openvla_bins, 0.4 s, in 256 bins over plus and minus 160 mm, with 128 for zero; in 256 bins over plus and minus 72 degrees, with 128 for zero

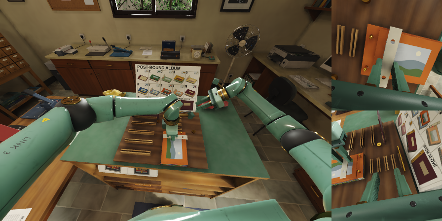R 184 -27 621, -79 39 48, 7 -71 70, 31. L 38 129 565, 9 71 69, -6 70 -71, 21. Base. Head -7 46. Camera 570, 0 -70 -72

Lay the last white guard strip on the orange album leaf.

128 128 128 128 128 128 73 128 125 132 128 128 128 0 128 128 128 128 128
